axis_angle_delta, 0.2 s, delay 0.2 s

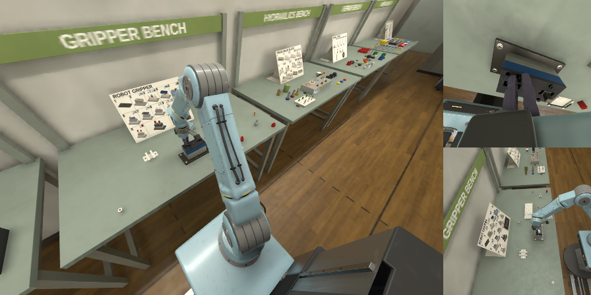R 569 -68 96, 0 0 -100, 53 -85 0, 8. Base. Camera 3 135 665, 54 -42 -73, -62 -78 0

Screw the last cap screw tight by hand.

position: 0.3 0.0 0.0; rotation: 0.00 0.00 -1.00 53.2; gripper: 0.0
base: 0.0 0.0 0.0
